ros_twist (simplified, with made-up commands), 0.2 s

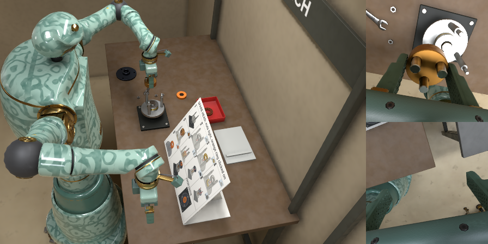R 330 -465 319, 0 0 -100, 0 -100 0, 110. L 373 222 202, -1 1 -100, 9 -100 -1, 56. Base. Camera 322 -1011 1290, 12 66 -74, 99 -12 5

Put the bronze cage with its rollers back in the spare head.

right_twist: {linear: {x: 0.000, y: 0.000, z: 0.000}, angular: {x: 0.00, y: 0.00, z: 0.00}}
right_gripper: {position: 0.110}
left_twist: {linear: {x: 0.023, y: -0.151, z: -0.016}, angular: {x: 0.00, y: 0.00, z: 0.00}}
left_gripper: {position: 0.045}
cmd_vel: {linear: {x: 0.000, y: 0.000}, angular: {z: 0.00}}
